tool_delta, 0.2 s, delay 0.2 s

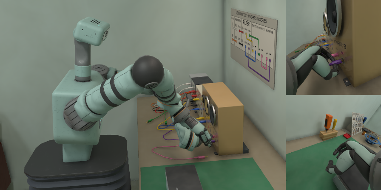R 181 568 1064, 38 89 26, 47 6 -88, 12, tips 14 23 90, 14 56 92, 5 37 62. L 249 719 1325, 64 72 26, 7 29 -96, 2, tips 14 -27 90, 16 -46 92, 5 -37 52. Base. Camera 1562, -3 33 94, 100 9 0

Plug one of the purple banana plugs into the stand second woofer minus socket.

R500500500500500500501t500500500i500500500m500500500 L505500505500500500498t504479488i505519486m500500500 B500500500
